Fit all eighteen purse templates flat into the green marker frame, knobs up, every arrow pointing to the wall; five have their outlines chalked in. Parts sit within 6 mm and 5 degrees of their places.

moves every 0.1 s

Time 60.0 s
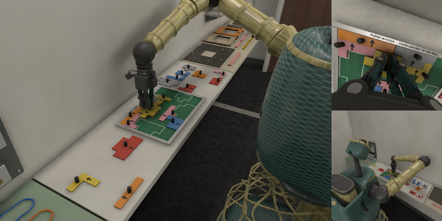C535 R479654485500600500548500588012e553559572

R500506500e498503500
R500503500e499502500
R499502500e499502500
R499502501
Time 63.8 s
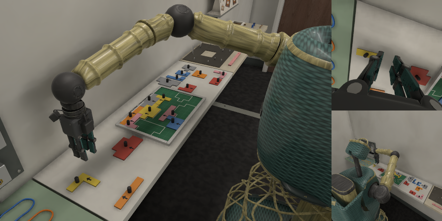C535 R434646400501600501547499588028e511569490

R480512463
R485513473e498514465
R491512486
R496509496
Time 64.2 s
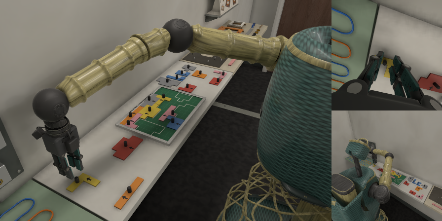C535 R428651388501600500546499589028e509576474

hold
hold
R500500500
hold
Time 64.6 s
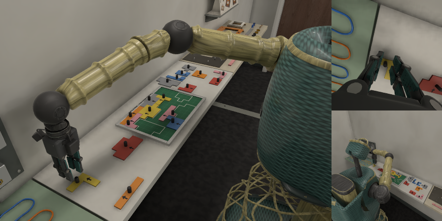C535 R427652388500600500546500589028e509576474

R500500500
hold
R500503500
R501510500
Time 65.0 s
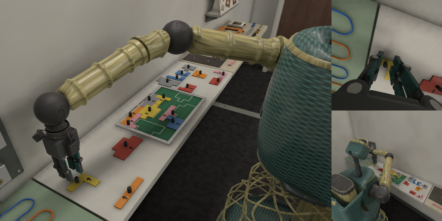C535 R427653388500600500546500589028e509577474

R501514500500499500496
R500513500
R500508500
hold
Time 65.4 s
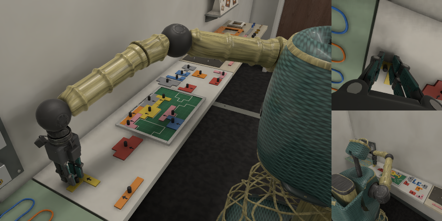C535 R427658388500600500546500589024e509579474

hold
R500500500500500500483
hold
hold
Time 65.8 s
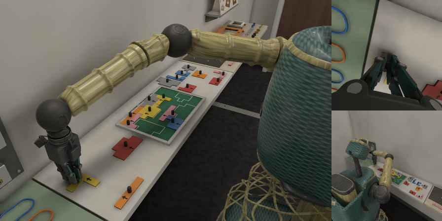C535 R427658388500600500546500589012e509580474

hold
R500499500
R500492500
R501483501
R505472507
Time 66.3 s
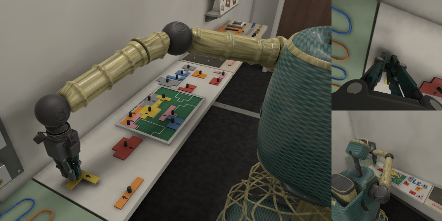C535 R428653388500600500546500589012e509578474

R509467514
R517474528
R524486540e508475551
R528494546
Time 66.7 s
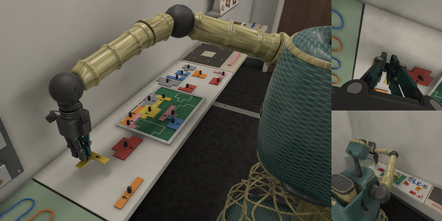C535 R435644402499600500546500589012e511567490

R529498547
R529500547
R529500548
R529500548500501499500
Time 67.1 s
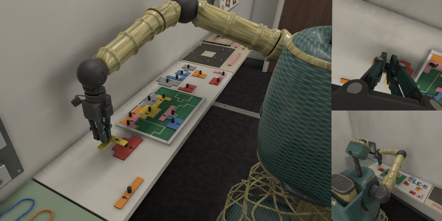C535 R448643422499600500546501589012e517561514

R528500547e520488547
R528501547
R529500547
R529500547
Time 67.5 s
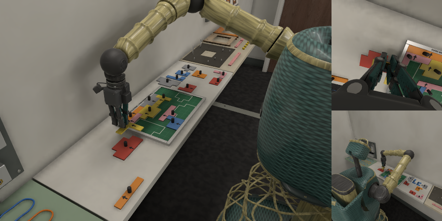C535 R458643440499600500546501589012e527556535

R529501547
R529501547
R529500548
R529500548
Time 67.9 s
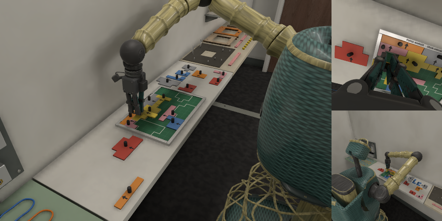C535 R472643463499600499546501589012e539554555

R528501547
R528501547
R528500547
R529502546501501499500
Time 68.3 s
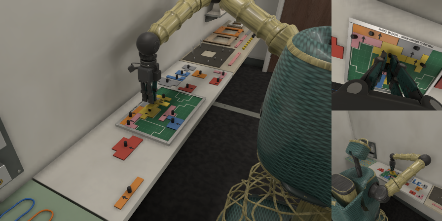C535 R484643483499600499547501588012e555554572

R527505544
R522508537
R517510528
R510509516
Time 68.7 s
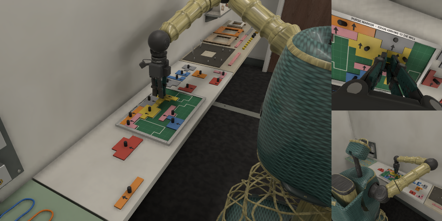C535 R493647498500600500547500588012e569556584

R504506507
R501504502
hold
hold
R500500500
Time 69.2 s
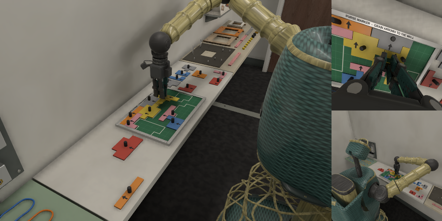C535 R494648499500600500547500588012e570557585

hold
hold
R500508500
R499516500500499500500
R499517500
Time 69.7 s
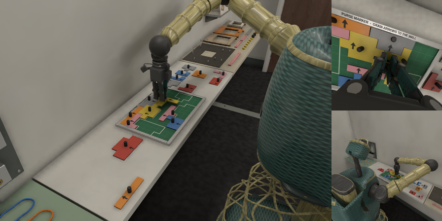C535 R493653499500600500546500589012e569559585

R500511499
R501506499
R500503500
R499502500
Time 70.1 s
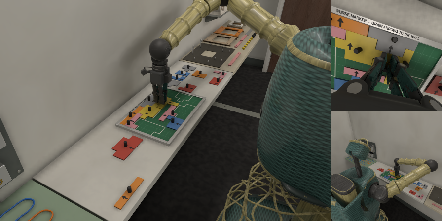C535 R493656499500600500546500589012e568560585

R499502500
R499502500500501500500
hold
R500501500500500500500
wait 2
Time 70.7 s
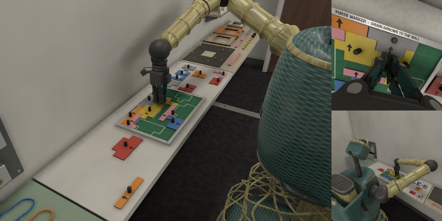C535 R493656499500600500547500588012e568561585

R500502500500500500514
R500502500500500500509
hold
hold
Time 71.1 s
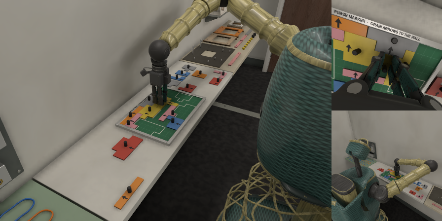C535 R493657499500600500547500588021e568561585

R500495499500500500507
R500487499
R499479494
R497473484
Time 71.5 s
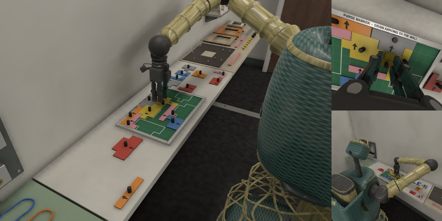C535 R493650497500600500547500588028e569559585

R494477470
R491488455
R490496447
R489499445
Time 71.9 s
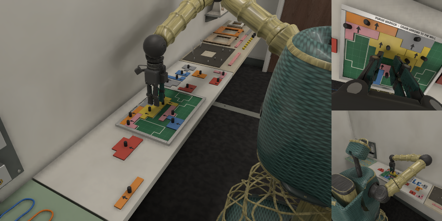C535 R489645478501600500547499588028e558553574

R489500446
R490500446
R489500446
R489500446
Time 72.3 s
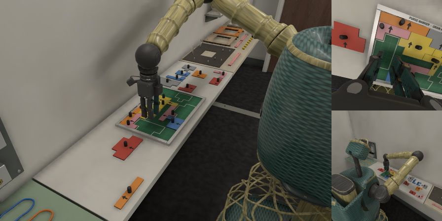C535 R484645455501600501547499588028e542551556

R489500446
R490500446
R490500445
R490500445
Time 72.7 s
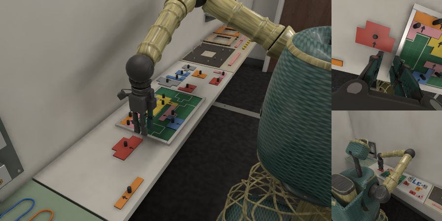C535 R480645434501600501547499588028e530551537

R489500446
R489500447
R490499446
R490500446
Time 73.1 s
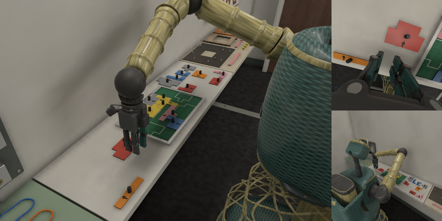C535 R475645407501600501547499588028e521553516

R489501447
R489502447
R490506451
R492511458
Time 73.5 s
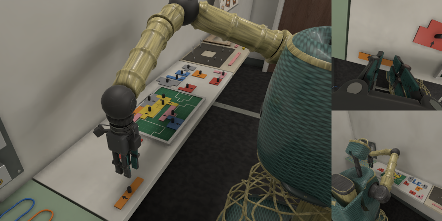C535 R472647387501600501547499588028e515557495

R494513471
R497512485
R498508495
R499504499
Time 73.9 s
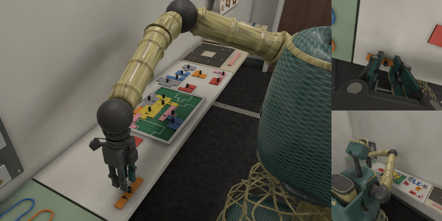C535 R470652379500600500547500588028e513561486

hold
hold
hold
hold
R501507501
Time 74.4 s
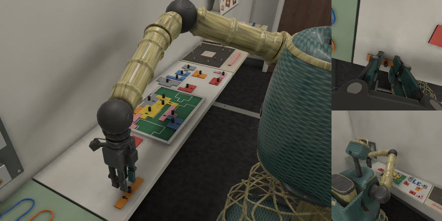C535 R470652379500600500547500588028e513561486

R501514502500500500496
R500515501
R500510500
R501505500
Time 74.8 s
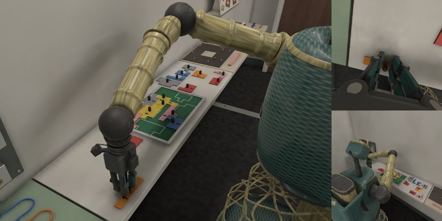C535 R470658379500600500547500588024e512564486

hold
hold
R500500500500500500483
R500500500
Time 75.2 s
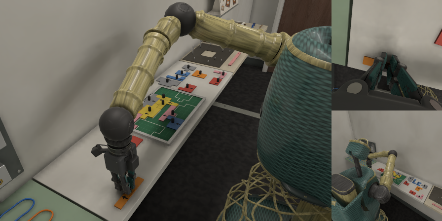C535 R470658379500600500547500588012e512565486

hold
hold
R500498500
R500491500
R500482501e504488502
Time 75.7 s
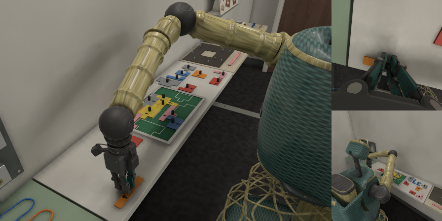C535 R470656379500600500547500588012e512564487

R502472508e506482509
R505467517e508480519
R507474533e509482534
R510487547e511486545
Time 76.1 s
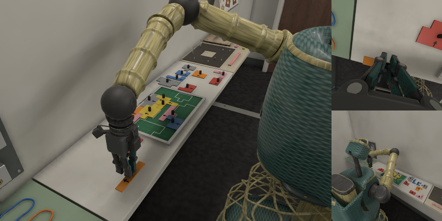C535 R472645387500600500547500588012e515556495

R512495554
R513499555
R512500554
R512501554
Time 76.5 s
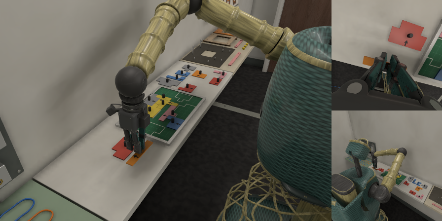C535 R477643410499600500547501588012e521552517

R512500555
R513500555
R513500555
R512501555e526496545
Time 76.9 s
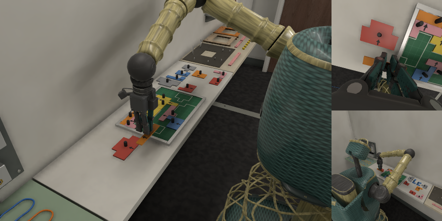C535 R481643431500600499547501588012e531551539

R512501555
R512500555
R513500555
R512500554
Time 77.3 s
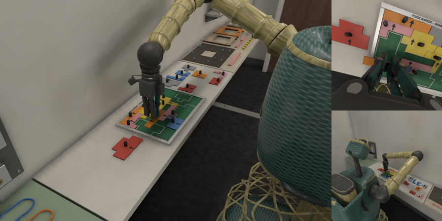C535 R487643458500600499547501588012e544551559

R512502554
R512504552
R510507543
R507510532
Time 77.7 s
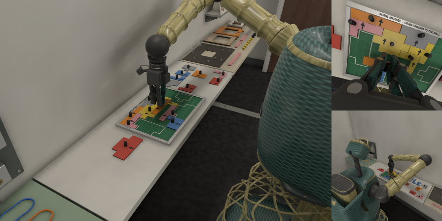C535 R492645479500600499547501588012e558553575

R504510519
R502507508
R500504502
hold
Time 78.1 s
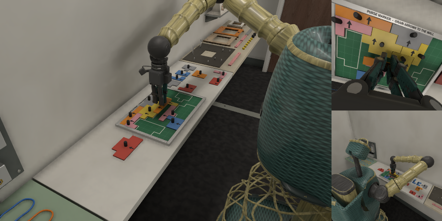C535 R493648485500600500547500588012e561555578

hold
R500500500
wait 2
R499509500
R499517499500499500500
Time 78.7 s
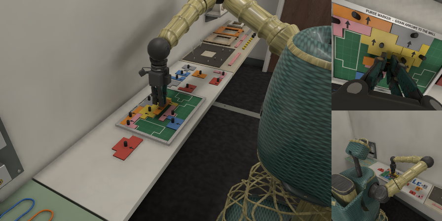C535 R493650485500600500547500588012e560556578

R499516499
R500510500
R500506500
R500504500
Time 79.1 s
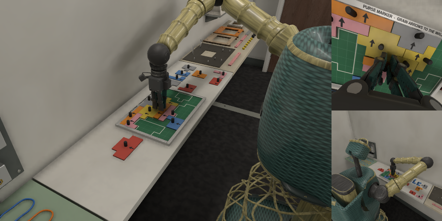C535 R493655485500600500546500589012e559558578

R500502500
R501501500
R501502500
R500502500
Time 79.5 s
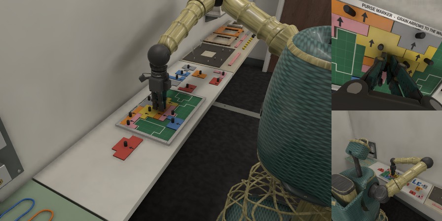C535 R493656485500600500546500589012e559559578

hold
R500501500
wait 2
R500501500500500500515
R500501500500500500509
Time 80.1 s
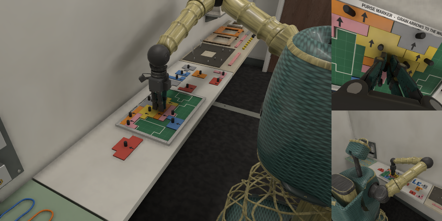C535 R493656485500600500546500589012e559559578

hold
hold
hold
hold
R500496499500500500507
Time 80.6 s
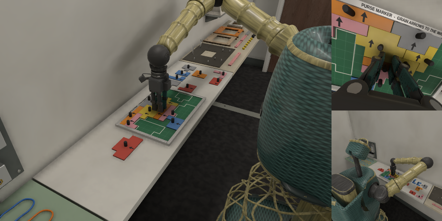C535 R493657485500600500546500589021e559559578

R500488499
R501479504
R503473513
R506476526
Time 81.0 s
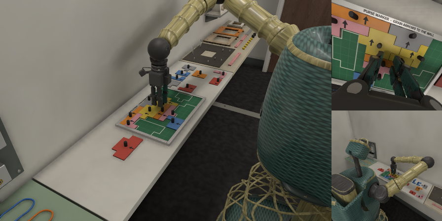C535 R493649487500600500546500589028e563556579

R510486541
R511495550
R512499552
R512500551
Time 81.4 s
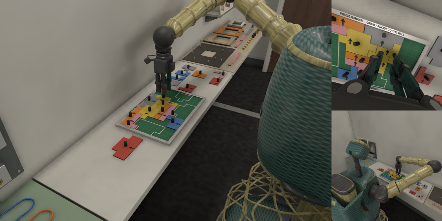C535 R497645505500600499546501589028e580557591

R512500551501501500500e541513524
R512500552
R512500552
R511500551
